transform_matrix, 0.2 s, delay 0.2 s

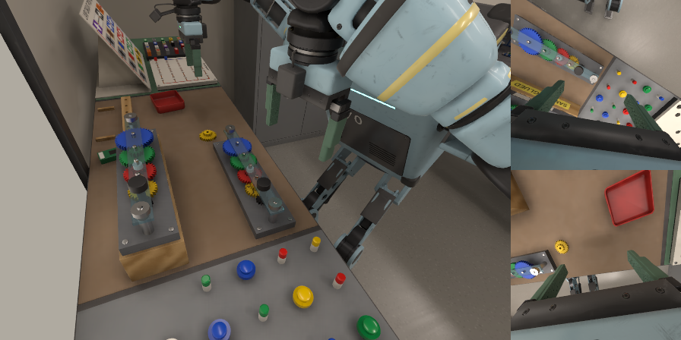R 402 -429 161, 4 9 -100, -30 -95 -10, 110. L 485 66 225, 0 0 -100, 0 100 0, 110. Base. Camera 771 291 458, -50 -56 -66, -77 63 5
right matrix: 0.955 -0.296 0.035 0.402 -0.298 -0.950 0.090 -0.429 0.007 -0.097 -0.995 0.161; gripper: 0.110
left matrix: -1.000 0.000 0.000 0.485 0.000 1.000 -0.001 0.066 0.000 -0.001 -1.000 0.225; gripper: 0.110
base: 0.000 0.000 0.000

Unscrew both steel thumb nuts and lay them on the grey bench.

right matrix: 0.901 -0.432 0.046 0.376 -0.434 -0.886 0.165 -0.431 -0.031 -0.169 -0.985 0.159
left matrix: -1.000 0.000 0.000 0.486 0.000 1.000 0.000 0.066 0.000 0.000 -1.000 0.225
